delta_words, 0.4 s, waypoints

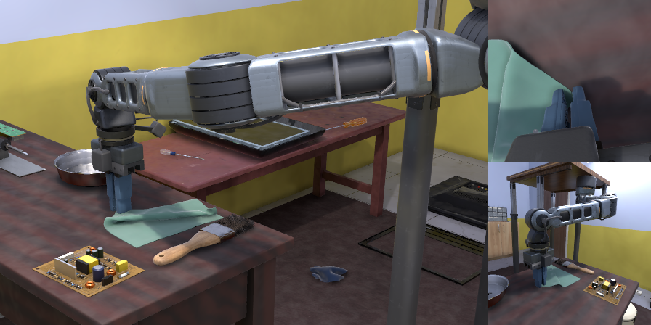R -219 592 1404, 3 100 -3, -73 4 68, 9. Camera 1355, 1 34 94, 100 -2 0

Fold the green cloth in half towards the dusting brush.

R right 1 down 3 near 1 tipaway 0 close 9
